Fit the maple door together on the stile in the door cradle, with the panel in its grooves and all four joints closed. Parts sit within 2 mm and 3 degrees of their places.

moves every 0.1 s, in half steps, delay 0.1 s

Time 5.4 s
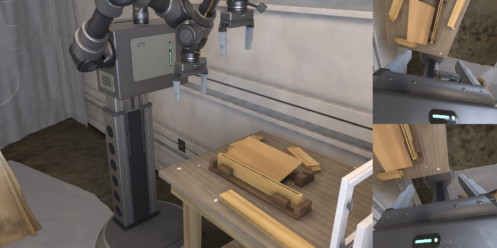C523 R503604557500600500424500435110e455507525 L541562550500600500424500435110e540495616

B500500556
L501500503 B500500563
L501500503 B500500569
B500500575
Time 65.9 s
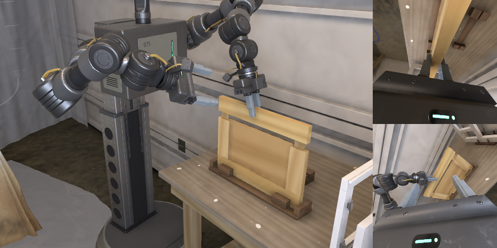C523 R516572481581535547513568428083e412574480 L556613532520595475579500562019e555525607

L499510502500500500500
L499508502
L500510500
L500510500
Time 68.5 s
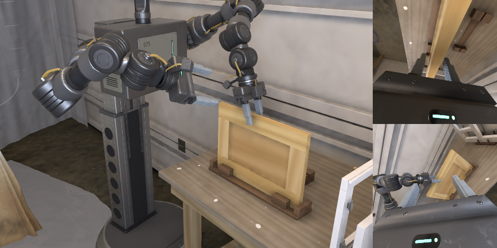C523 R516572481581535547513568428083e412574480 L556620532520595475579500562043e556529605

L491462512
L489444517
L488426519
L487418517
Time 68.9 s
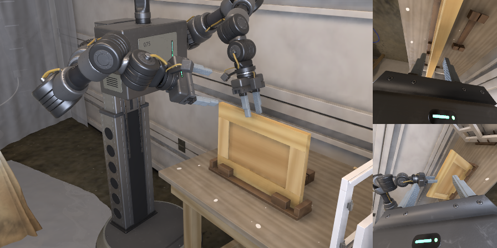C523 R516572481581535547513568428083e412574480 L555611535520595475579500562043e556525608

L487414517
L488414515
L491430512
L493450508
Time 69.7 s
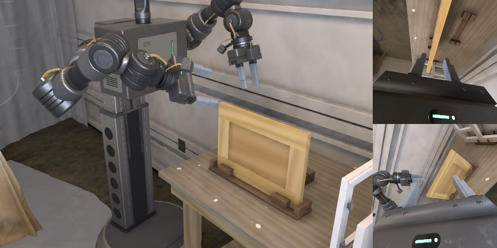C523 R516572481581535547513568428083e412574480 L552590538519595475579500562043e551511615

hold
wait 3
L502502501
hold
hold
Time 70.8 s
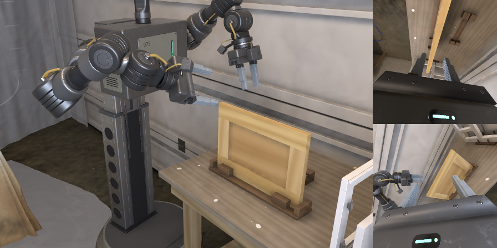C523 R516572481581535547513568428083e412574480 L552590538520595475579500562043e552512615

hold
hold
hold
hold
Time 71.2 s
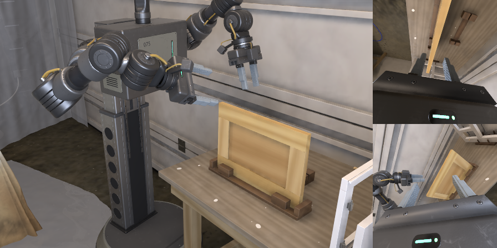C523 R516572481581535547513568428083e412574480 L552590538520595475579500562043e552512615

done
